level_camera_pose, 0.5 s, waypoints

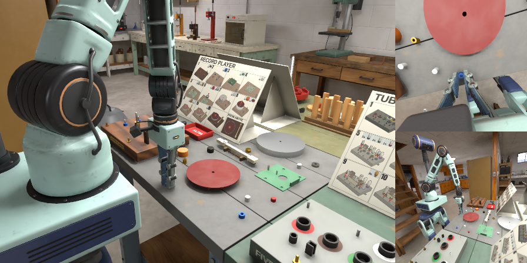R -84 464 711, 0 100 0, 61 0 -79, 15. Base. Camera 487, 0 40 92, 100 0 0
R479616428500600500561500421015 B500500500

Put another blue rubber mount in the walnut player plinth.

R478609432500600499561499421000
